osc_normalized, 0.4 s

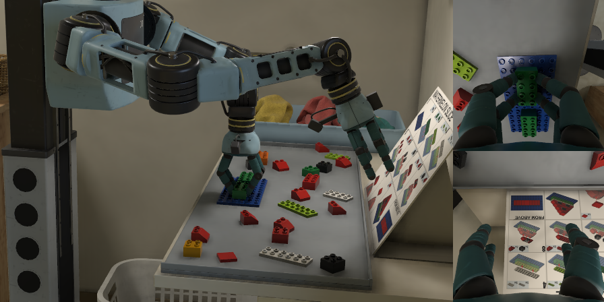R 663 -249 176, 48 0 -88, 0 100 0, 112, tips 19 -66 131, 19 66 131, -19 66 131, -19 -66 131. L 378 -45 36, 1 -1 -100, -100 5 -1, 18, tips 19 14 130, 19 -20 131, -19 -19 131, -19 16 130. Base. Camera 552 -1675 559, -12 96 -26, 99 13 3

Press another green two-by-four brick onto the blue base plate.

[0.000, 0.000, 0.000, 0.000, 0.000, 0.000, -1.00, 0.000, 0.000, 0.000, 0.000, 0.000, 0.000, 0.000, 0.000, 0.000, 0.000, 0.000, 0.000, 0.003, 0.000, -0.037, 0.000, 0.000, 0.000, 0.95, 0.000, 0.000, 0.000, 0.000, 0.000, 0.000, 0.000, 0.000, 0.000, 0.000, 0.000, 0.000, 0.000, 0.000, 0.000]
